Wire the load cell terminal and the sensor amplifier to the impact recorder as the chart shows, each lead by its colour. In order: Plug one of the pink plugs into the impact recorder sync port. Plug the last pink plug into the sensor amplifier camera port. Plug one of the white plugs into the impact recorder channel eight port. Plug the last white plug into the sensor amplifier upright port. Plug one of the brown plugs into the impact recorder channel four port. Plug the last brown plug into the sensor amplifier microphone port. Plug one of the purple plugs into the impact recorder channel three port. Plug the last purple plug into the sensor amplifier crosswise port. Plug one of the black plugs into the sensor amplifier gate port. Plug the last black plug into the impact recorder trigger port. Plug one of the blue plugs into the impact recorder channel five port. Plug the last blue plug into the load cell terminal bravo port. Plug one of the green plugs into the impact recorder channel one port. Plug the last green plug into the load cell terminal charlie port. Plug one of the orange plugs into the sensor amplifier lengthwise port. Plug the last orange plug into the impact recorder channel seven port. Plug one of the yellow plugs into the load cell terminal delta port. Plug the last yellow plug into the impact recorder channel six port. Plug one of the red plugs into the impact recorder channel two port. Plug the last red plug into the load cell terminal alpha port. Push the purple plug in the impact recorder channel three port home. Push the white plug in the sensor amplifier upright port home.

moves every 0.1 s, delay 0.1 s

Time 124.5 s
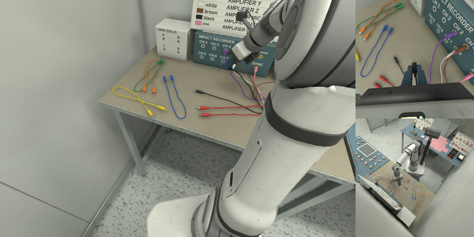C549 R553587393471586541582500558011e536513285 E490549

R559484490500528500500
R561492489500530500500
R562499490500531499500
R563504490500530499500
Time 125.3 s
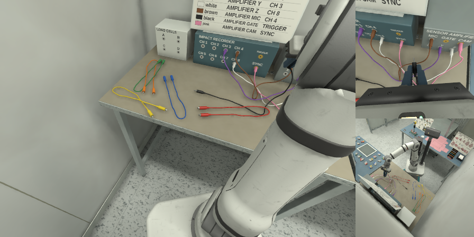C549 R606585385511586550598500478011e543514287 E490549

R546521511500513499500
R533520520500508499500
R520515522500504499500
R510510518
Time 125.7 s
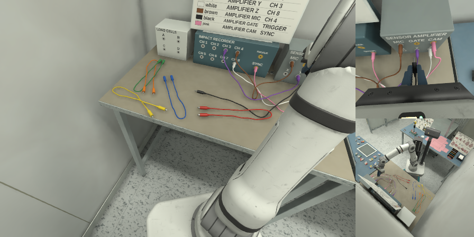C549 R624593389519586547592500462011e553518296 E490549

R503505510
hold
R500500500
hold
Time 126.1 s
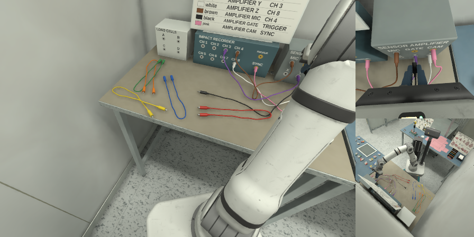C549 R626594393520586547592500461011e554519299 E490549

R501500501
R503499504
R506499507
R506500508
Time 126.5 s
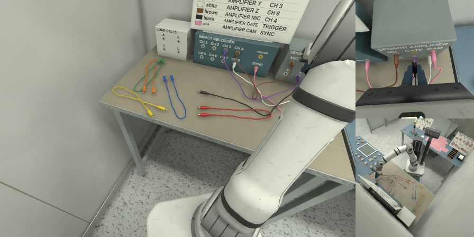C549 R627594395520586547592500461011e555520300 E490549

R505500508
R504500508
R503500508
R504501509
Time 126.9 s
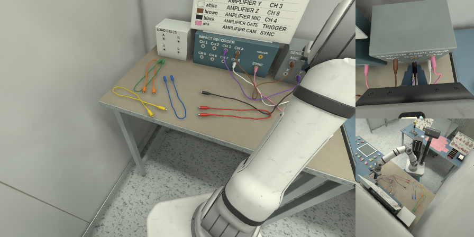C549 R629594398520586547592500461011e558521303 E490549

R504501509
R504502509
R505502510
R504502508
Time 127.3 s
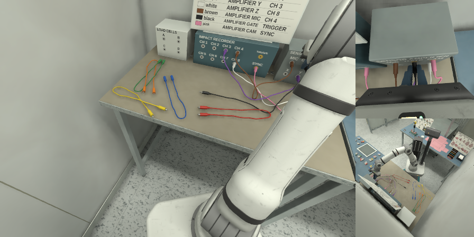C549 R630594400519587546592500462011e559522305 E490549

hold
R502501502
R500501498
R500501497
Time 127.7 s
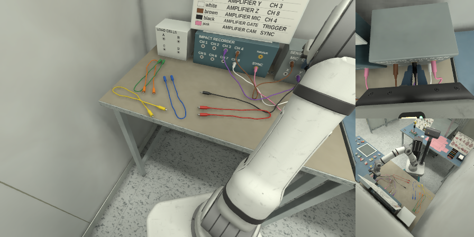C549 R630594400520586547592500461011e558522304 E490549

hold
R499500497
hold
R499500497499500500511
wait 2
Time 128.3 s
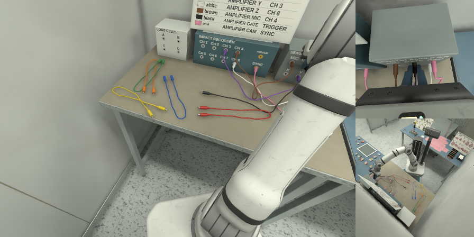C549 R629594400520586548592500461011e558522303 E490549

hold
R500499499
R498493494
R493486487
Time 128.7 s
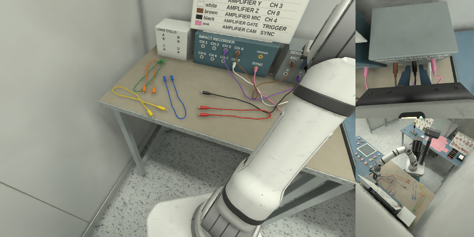C549 R629594399520586547592500461022e557521302 E490549

R481482479500495500500
R468483475500489501500
R452493477500481500500
R441504483499473500500
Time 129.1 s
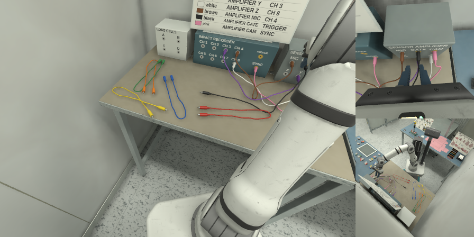C549 R619587390514586549596500472022e548516292 E490549

R438509490499469500500
R440509494499467501500
R443508497499467501500
R447507500500467500500
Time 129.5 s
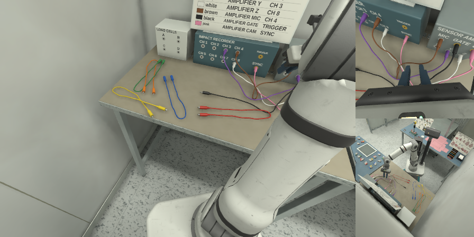C549 R592591386491586550598500518022e542514286 E490549

R449507502500466500500
R450507503499466501500
R449508503499467501500
R446509501500467500500
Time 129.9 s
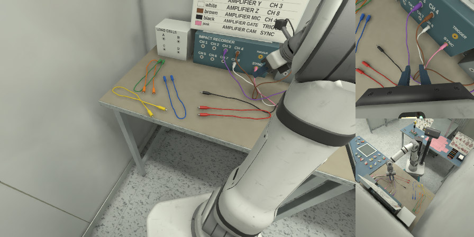C549 R570594386469587539578500563022e541515289 E490549

R441512499500468500500
R440515498500470500500
R445520498500476500500
R455523499500483501500
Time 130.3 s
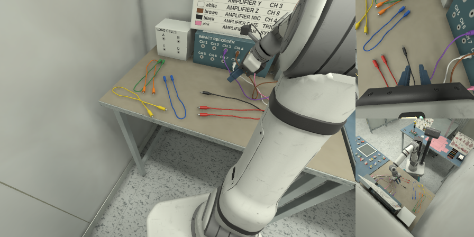C549 R545599386455587521542499591022e539515293 E490549

R470522501499490501500
R484518502
R493510501
hold
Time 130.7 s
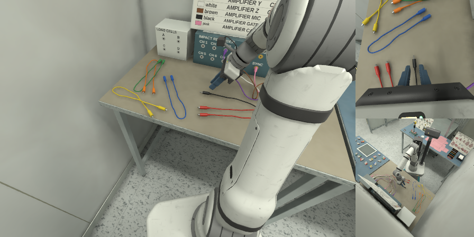C549 R534608386452587514530501595022e538516298 E490549

R500500500
hold
R500501500
R497507501500499500500
R494513501500498500500
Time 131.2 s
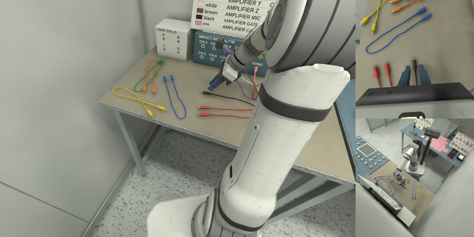C549 R533609387452587514530500596022e538516298 E490549

R493517501500498500500
R494517500
R497514501
R499509501
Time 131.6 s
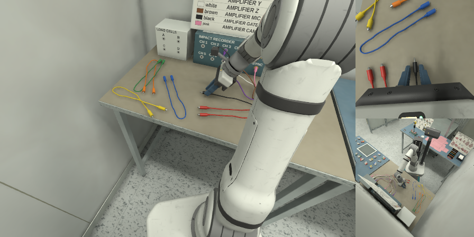C549 R531616387452587513528501596022e538517302 E490549

R500504500
R500502500500500500478
hold
hold
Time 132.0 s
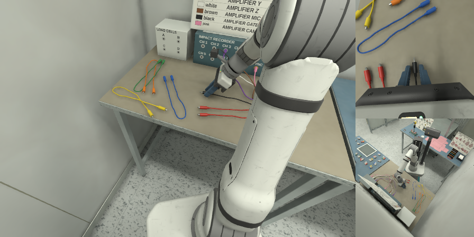C549 R531617387452586513528501596014e538518303 E490549

R500502501
hold
hold
R502493500
R505481500
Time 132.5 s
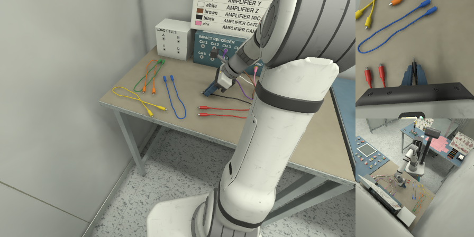C549 R531617387452587513528501596011e538517302 E490549

R510465499501504500500
R517456501501510500500
R525457505500519500500
R531463509499528500500
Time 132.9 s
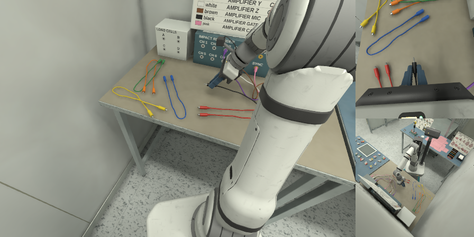C549 R537601387454586520538500592011e537515293 E490549

R532470510500532500500
R531477510500533500500
R529483510500533500500
R528488509501533500500
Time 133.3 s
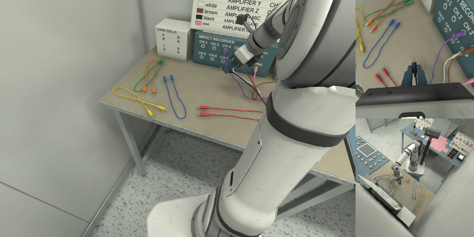C549 R550589392468587538577501564011e536514285 E490549

R528491508501533500500
R529494508500533500500
R529497508500533500500
R531499508500533500500
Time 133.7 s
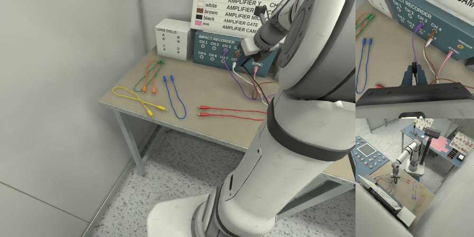C549 R563586395490586549598500519011e535513282 E490549

R534504510500533500500
R536510513500532500500
R534515521500525499500
R529518527500517499500
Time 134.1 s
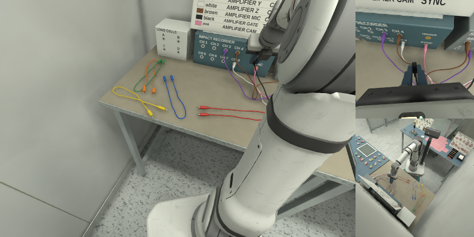C549 R576588399511586549597501477011e536514286 E490549

R520516526500509500500
R511510519
R504505510
R501502503
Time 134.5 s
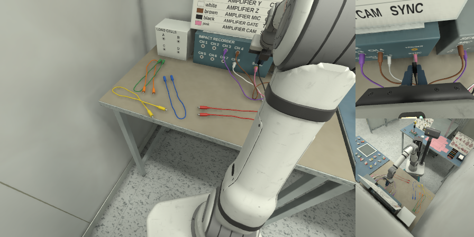C549 R585594410519586547592500462011e541517299 E490549

hold
hold
hold
R503500504500501500500
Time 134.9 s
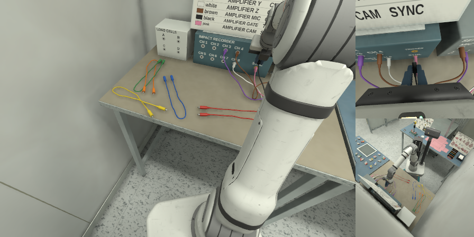C549 R585594410519586547592500462011e541517299 E490549

R507500508500502500500
R507501509
R505500508
R503500507
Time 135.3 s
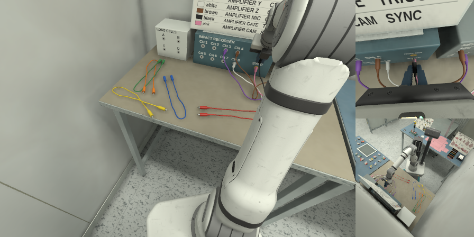C549 R588595413520586546592500460011e543518303 E490549

R503500508
R505501510
R505502509
R505502509
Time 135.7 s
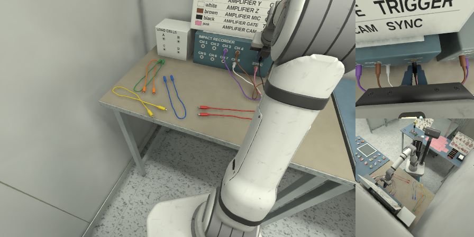C549 R589594416520586546592500460011e544519306 E490549

R505503510
R504503508
hold
R502502502
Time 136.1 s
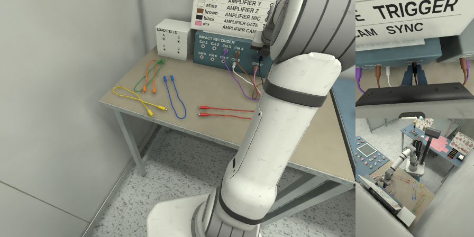C549 R589594417519587546592500460011e545520307 E490549

R500501498
hold
hold
R500501498499500500511
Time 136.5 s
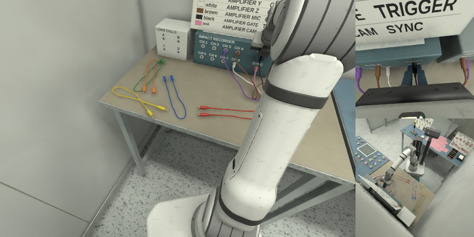C549 R589594416520586547592500460011e544519305 E490549

hold
hold
hold
R499498498
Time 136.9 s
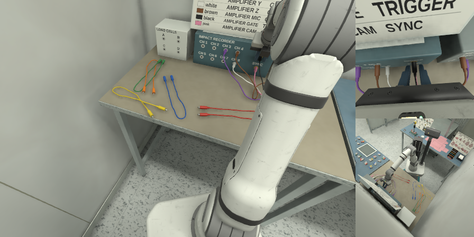C549 R589595416520586546592500460022e544519305 E490549

R497493494
R494487488
R484483481500499500500
R473482476500497500500
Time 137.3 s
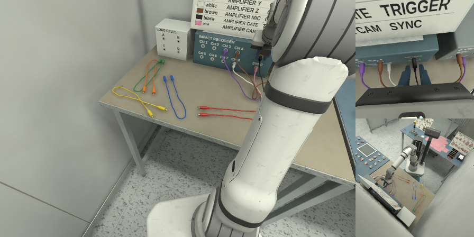C549 R586590411520586547592500461022e541517299 E490549

R458490479500494500500
R447502485500492500500
R441508491499490500500
R440508493499489501500
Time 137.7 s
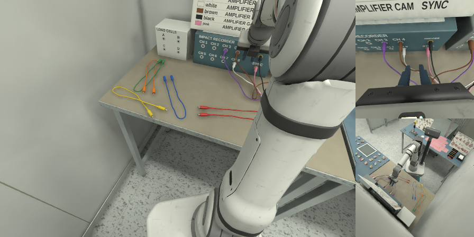C549 R564589404515586549596499471022e534514288 E490549

R440507497500488501500
R439507502500486501500
R439508506499485500500
R439508508499485500500
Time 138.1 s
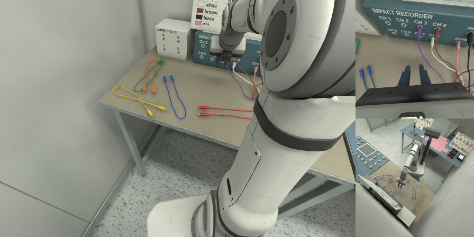C549 R538592405505586550600499491022e531514286 E490549

R439509508500486501500
R439510506500487501500
R440512504500488501500
R442515503500490501500
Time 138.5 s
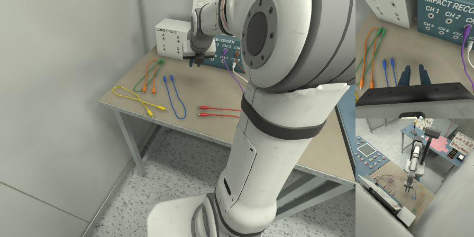C549 R512597407495587550599500510022e527514291 E490549

R451520505500492501500
R462525508500494500500
R477523509
R490517508
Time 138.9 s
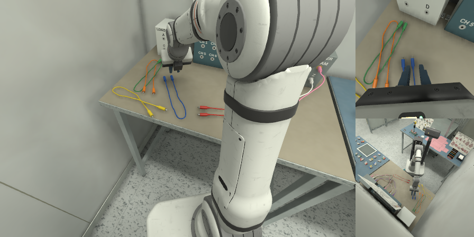C549 R495606410492587549598499519022e523517299 E490549

R498509505500499501500
hold
hold
hold
